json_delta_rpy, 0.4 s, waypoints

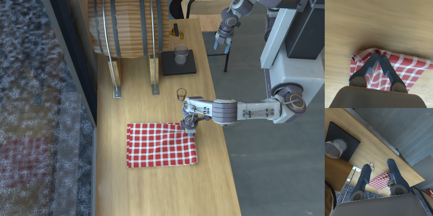R 269 -150 265, 3 8 -100, -91 42 1, 37. L 382 180 29, -11 -1 -99, -10 100 0, 2. Base. Camera 463 888 1391, 4 -52 -85, -100 -8 0

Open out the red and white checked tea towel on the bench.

{"right": {"position": {"x": -0.1, "y": 0.0, "z": 0.0}}, "left": {"position": {"x": -91.9, "y": -42.2, "z": 0.7}, "rotation": {"roll": -0.7, "pitch": 6.9, "yaw": 0.0}, "grip": 0.00}, "base": {"forward": 0.1, "left": 0.0, "turn_left": 0.0}}
